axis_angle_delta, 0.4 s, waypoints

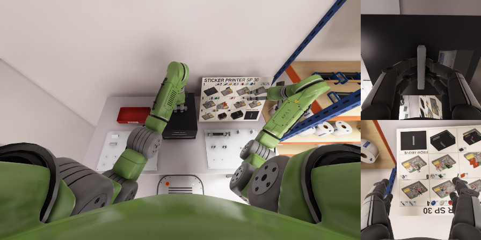R 563 -470 224, 57 0 -82, 0 100 0, 126, tips 18 -74 147, 18 74 147, -18 74 147, -18 -74 147. L 522 10 165, 0 0 -100, 100 0 0, 9, tips 18 13 146, 18 -12 146, -18 -11 146, -18 14 146. Base. Head 0 60. Camera 101 -2 753, 50 0 -87, 0 -100 0

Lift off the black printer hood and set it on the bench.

right position: 0.0 0.0 0.1; rotation: -0.99 -0.13 -0.06 0.1; index: 0.0 0.0 0.0; middle: 0.0 0.0 0.0
left position: 0.0 0.0 3.4; rotation: 0.39 0.58 -0.72 0.1; gripper: 0.0; thumb: 0.0 -2.9 -1.9; index: 0.0 4.4 -3.2; middle: 0.0 4.3 -3.2; ring: 0.0 -4.3 -3.0
base: 0.0 0.0 0.0
